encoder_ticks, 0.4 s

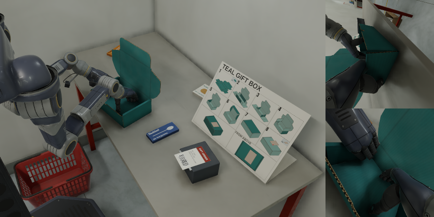R joints -60 24 37 77 -12 -58 -4, 493 71 817, 2 0 -100, 89 46 1, 88, tips 15 -5 124, 21 98 125, 4 99 125, -13 100 122, -28 100 105. L joints 43 6 -25 88 50 -69 -128, 509 220 828, 69 8 -72, -8 100 4, 4, tips 17 -48 121, 21 -66 124, 4 -67 124, -13 -66 121, -28 -68 109. Torso joints 634. Base. Camera -60 -914 1774, 47 59 -66, 78 -62 0
1362,2317,2468,2919,1908,1389,2007,88,15,-5,124,21,98,125,4,99,125,-13,100,122,-28,100,105,2533,2116,1767,3052,2619,1266,596,4,17,-48,121,21,-66,124,4,-67,124,-13,-66,121,-28,-68,109,634,0,0,2048

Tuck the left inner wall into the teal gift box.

1364,2317,2468,2906,1908,1401,2008,88,15,-4,125,21,98,125,4,99,126,-13,99,121,-28,99,105,2536,2116,1770,3043,2635,1272,571,0,20,-79,100,21,-51,118,4,-58,122,-12,-62,120,-28,-69,109,634,0,0,2048
